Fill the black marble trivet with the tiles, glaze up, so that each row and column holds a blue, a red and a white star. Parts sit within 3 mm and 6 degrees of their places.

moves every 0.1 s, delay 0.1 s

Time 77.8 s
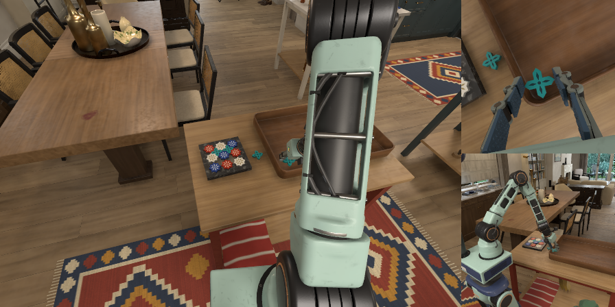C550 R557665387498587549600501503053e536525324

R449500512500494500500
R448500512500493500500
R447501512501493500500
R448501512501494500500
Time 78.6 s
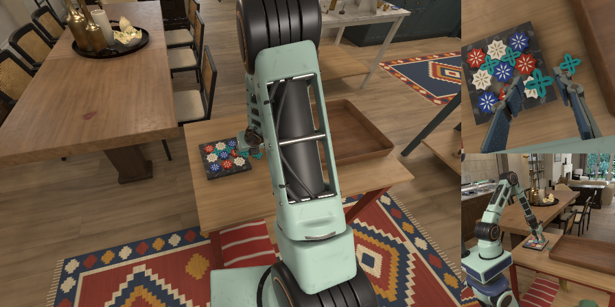C550 R511666397489587548598501521053e514527324

R469520507501495500500
R484521503501496501500
R496515501
R500507500500499500500
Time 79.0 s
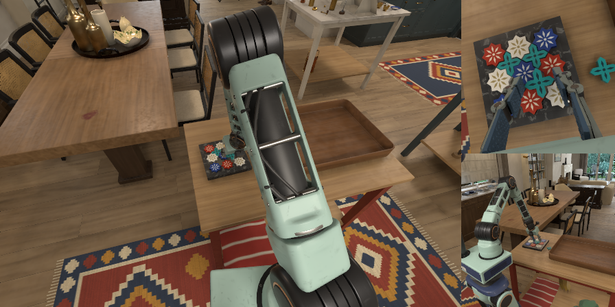C550 R500674400486587547596501527053e504535328

hold
hold
R501500500
hold
hold
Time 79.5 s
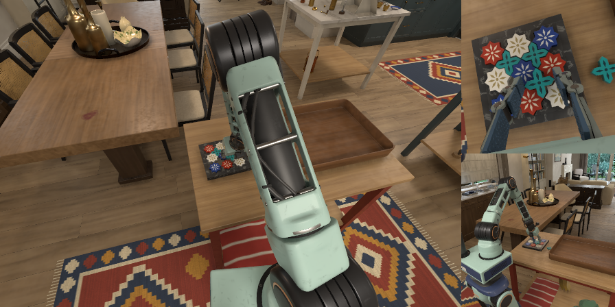C550 R500675400486587547596500528053e504535328

R501500500
hold
hold
hold
R500503500
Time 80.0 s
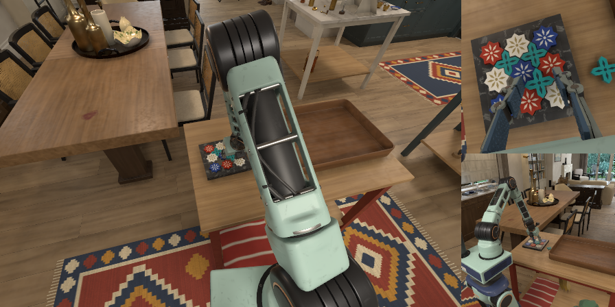C550 R500675400486587547596500528053e504535328

R501505501499501500500
R501506502
R500506501
R500504500
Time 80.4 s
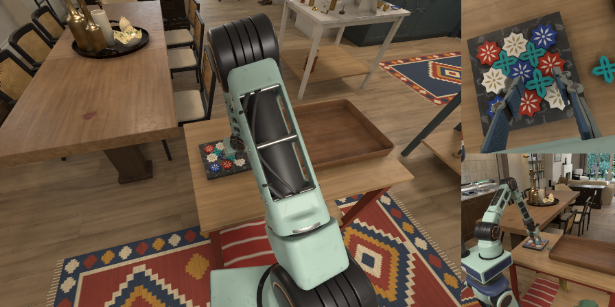C550 R500677400486588546596501527053e505537329

R500502500500500500515
R500501499500500499509
hold
hold
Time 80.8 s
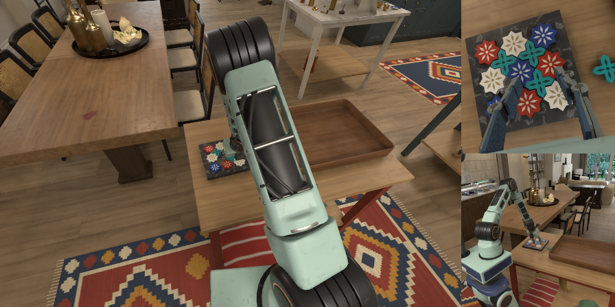C550 R500678400487588546596500527062e503538330

R501499500
R501492500500501500500
R503484501500503501512
R508482502500509501500
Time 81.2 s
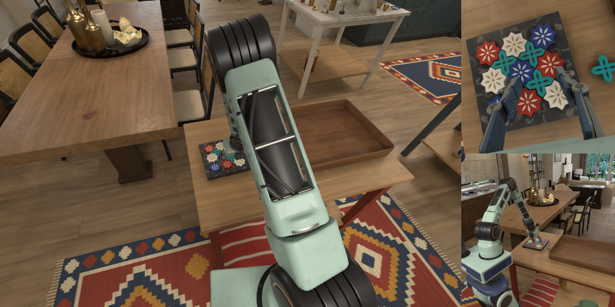C550 R501676400487588547597500526062e504537329

R515486504500514500500
R517491505500516500500
R519495505500517500500
R521497505500518500500
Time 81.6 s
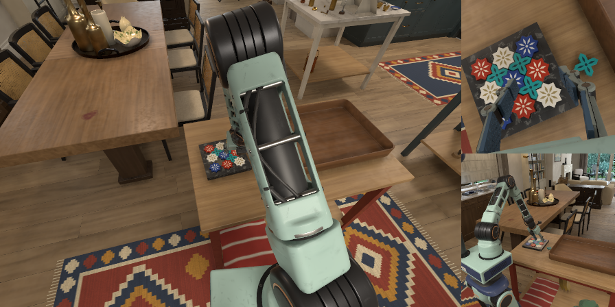C550 R508670402498588548600501502074e504533326

R520499504501518499500
R520500504501518499500
R520502504500517500500
R522504505500517500500
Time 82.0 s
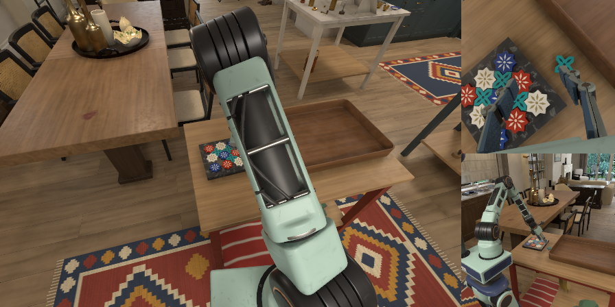C550 R516670404510587548598501479074e500534325

R523507505500517499500
R521514505500517499500
R520520505501515500500e495521513
R516521504501510500500
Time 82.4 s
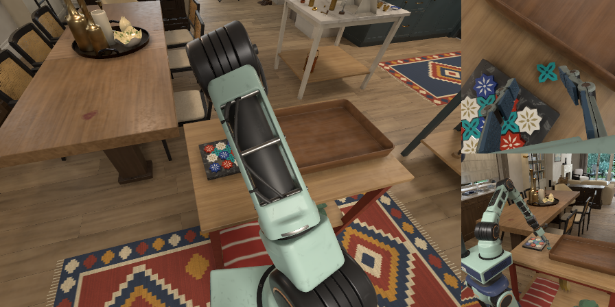C550 R525675406521588543589501455074e498539328

R511518502
R505511500500502500500
hold
hold
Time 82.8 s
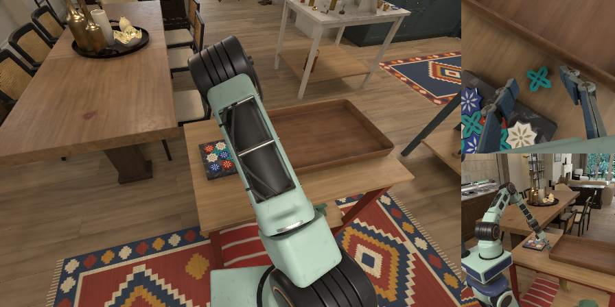C550 R529681406524588542586501449074e497546332

hold
hold
R499500501
R499499501
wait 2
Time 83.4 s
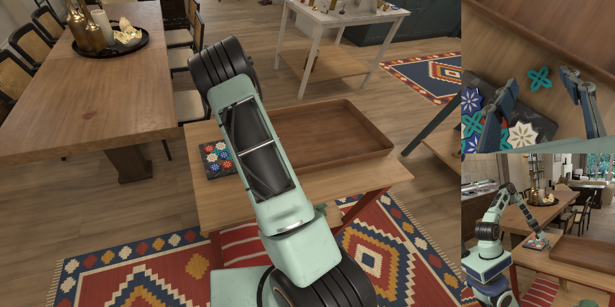C550 R529681407524588542586501449074e497546332

hold
R499504498500500500477
R498507496
R499506497501501500500
R500503499
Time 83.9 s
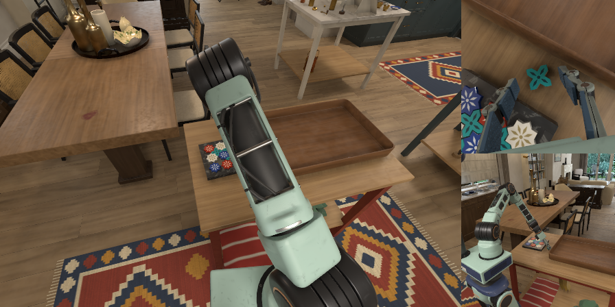C550 R528682406524588542586502449063e494548332

hold
hold
R500500500500500500479
hold
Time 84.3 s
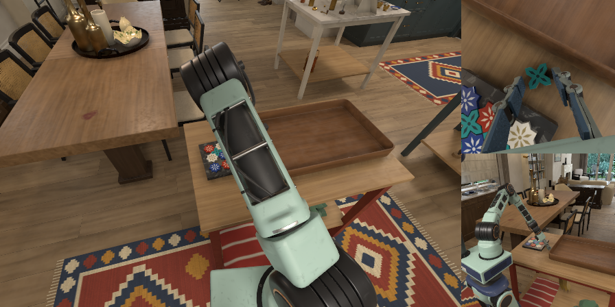C550 R528683406524587542585502448049e494548332

hold
hold
hold
hold
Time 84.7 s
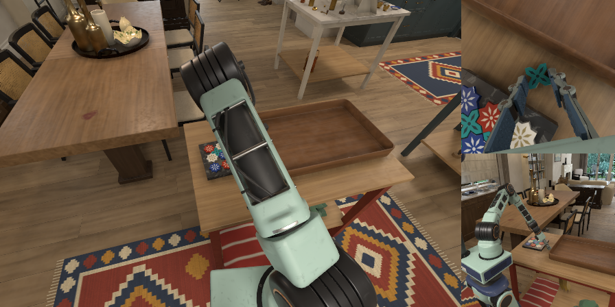C550 R528683406524587542585502448037e494548332

R500498500500499500490
R499490500
R498481500500497500500
R494478498499491500500
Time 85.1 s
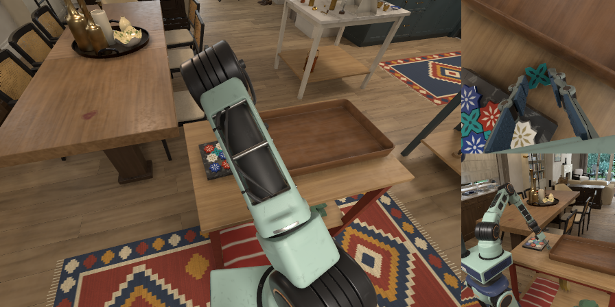C550 R528681406524587543586502449037e494547331

R490479497499485500500
R488485497500482500500
R486490497500481500500
R486494497500482500500
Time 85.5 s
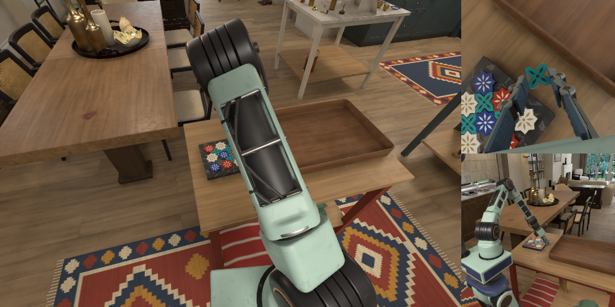C550 R524672405513587547595501470037e498537327

R485497496500482500500
R485498496500482500500e504496499
R485498496500482500500e507495500
R485499497500481500500e506497501
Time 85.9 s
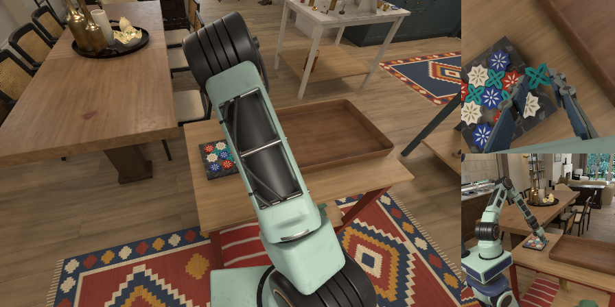C550 R518671403502587549600501494037e498536326

R485500496499481500500e506499502
R485501495499482500500e506499502
R485501496500482501500e506500502
R485500496500481501500e506501503
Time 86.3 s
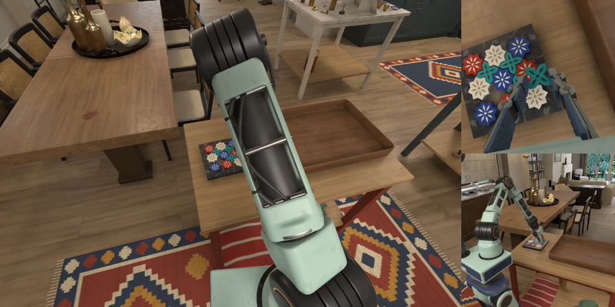C550 R511670401489587547598500522037e500535326

R485500496499481500500
R485501496500482500500
R485501495500482500500
R484501495500482500500
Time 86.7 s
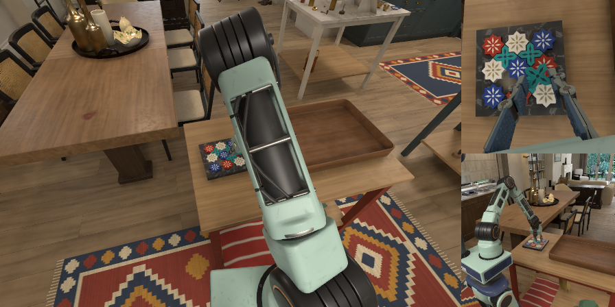C550 R504671399475587542586500551037e503535327

R484501496500482500500
R485502496500481501500
R485502496499481501500
R484504495499482500500
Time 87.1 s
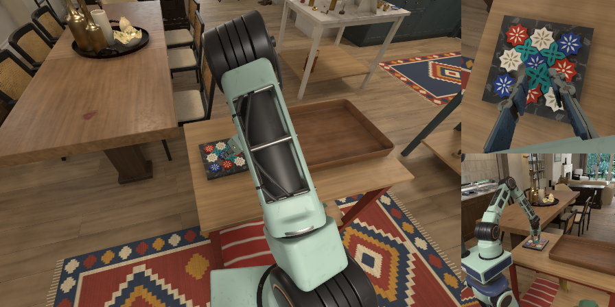C550 R497671397464587533568500573037e504537330

R484505495500484500500
R486507496500487500500
R490507497500491500500
R494505499
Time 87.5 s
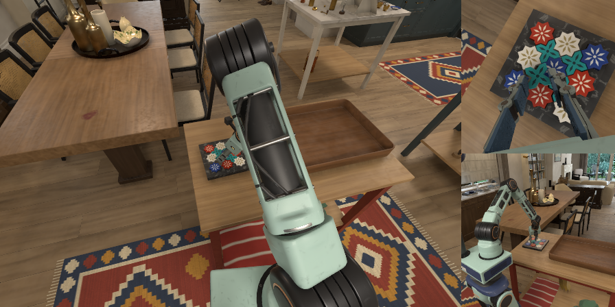C550 R491674395458587524550501586037e503541332

hold
R500500500
hold
hold
R501502499500499501500
